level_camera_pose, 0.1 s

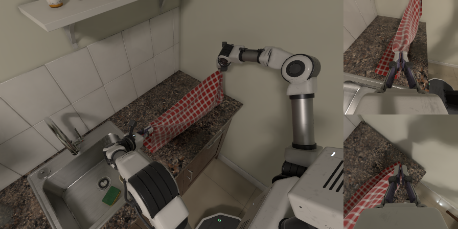R 271 631 882, 10 80 59, 100 -7 -7, 3. L -129 678 480, 50 39 77, 84 0 -54, 3. Camera 1835, -3 76 64, 100 3 0
R568658471510580559600493493003 L468670370550539577584500446003

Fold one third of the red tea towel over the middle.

R562650476500574567599508491006 L462663376542538583589500455000
